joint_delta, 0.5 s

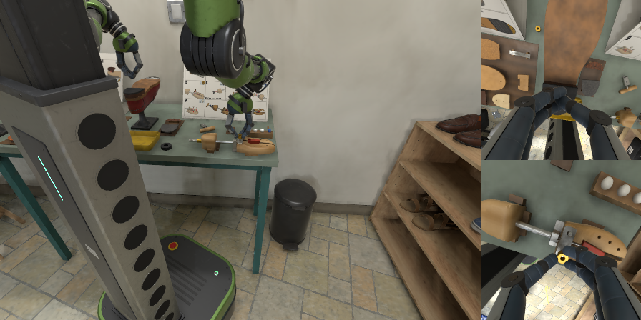R joints -10 -4 84 30 -106 49, 358 -118 874, 0 0 -100, 79 -61 0, 7, tips 0 -13 145, 12 11 146, -12 12 147. L joints 47 -15 119 42 -110 88, 311 366 1027, 0 0 -100, 54 -84 0, 0, tips 0 0 142, 12 0 145, -12 -2 145. Torso joints 833. Base. Camera -292 -503 1265, 72 42 -56, 52 -86 2

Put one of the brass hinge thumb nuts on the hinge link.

R498503488499509497493t500506498i500495498m500492497 L500500500500500500501t500481487i500517490m500516491 B500500500
